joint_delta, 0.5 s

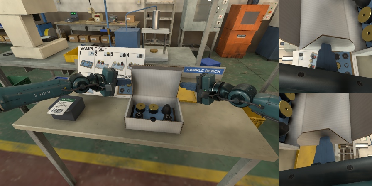R joints 76 53 -83 99 -100 14 -89, 611 -123 191, 67 68 -29, 21 21 96, 0. L joints 82 53 -91 97 -87 11 -100, 612 124 191, 66 -69 -30, -20 22 -96, 0. Torso joints 364. Base. Head 7 36. Camera 116 11 488, 81 10 -58, 12 -99 0

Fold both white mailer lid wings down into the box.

R482509511521443500548501 L502511485523446487553501 B500500500
